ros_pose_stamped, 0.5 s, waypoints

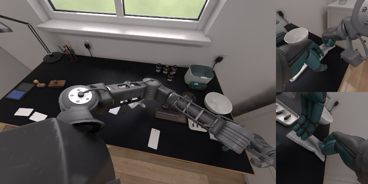R 705 -55 21, 12 -7 -99, 56 83 2, 0, tips 36 69 106, 22 65 127, 4 63 125, -12 64 122. L 597 -33 69, 7 -43 -90, -87 -46 16, 34, tips 15 -22 124, 21 -72 125, 4 -72 125, -13 -72 121. Base. Camera 181 67 582, 17 52 -84, 95 -30 0
right_pose: {position: {x: 0.7046, y: -0.0545, z: 0.0213}, orientation: {x: 0.295, y: 0.953, z: -0.013, w: 0.068}}
right_gripper: {position: 0.0000}
right_thumb: {thumb_x: 0.0359, thumb_y: 0.0689, thumb_z: 0.1060}
right_index: {index_x: 0.0223, index_y: 0.0649, index_z: 0.1270}
right_middle: {middle_x: 0.0037, middle_y: 0.0633, middle_z: 0.1249}
right_ring: {ring_x: -0.0122, ring_y: 0.0640, ring_z: 0.1219}
left_pose: {position: {x: 0.5975, y: -0.0326, z: 0.0688}, orientation: {x: 0.843, y: -0.489, z: 0.142, w: 0.175}}
left_gripper: {position: 0.0345}
left_thumb: {thumb_x: 0.0149, thumb_y: -0.0222, thumb_z: 0.1244}
left_index: {index_x: 0.0211, index_y: -0.0717, index_z: 0.1251}
left_middle: {middle_x: 0.0038, middle_y: -0.0716, middle_z: 0.1250}
left_ring: {ring_x: -0.0129, ring_y: -0.0721, ring_z: 0.1214}
base: {forward: 0.0000, left: 0.0000, turn_left: 0.000}

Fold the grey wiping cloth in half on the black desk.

right_pose: {position: {x: 0.7035, y: -0.0541, z: 0.0240}, orientation: {x: 0.299, y: 0.949, z: 0.050, w: 0.090}}
right_thumb: {thumb_x: 0.0348, thumb_y: 0.0716, thumb_z: 0.1033}
right_index: {index_x: 0.0224, index_y: 0.0629, index_z: 0.1267}
right_middle: {middle_x: 0.0037, middle_y: 0.0632, middle_z: 0.1248}
left_pose: {position: {x: 0.5970, y: -0.0335, z: 0.0686}, orientation: {x: 0.843, y: -0.489, z: 0.142, w: 0.175}}
left_gripper: {position: 0.0344}
left_thumb: {thumb_x: 0.0148, thumb_y: -0.0216, thumb_z: 0.1245}
left_ring: {ring_x: -0.0129, ring_y: -0.0722, ring_z: 0.1213}
base: {forward: -0.0001, left: -0.0001, turn_left: 0.000}
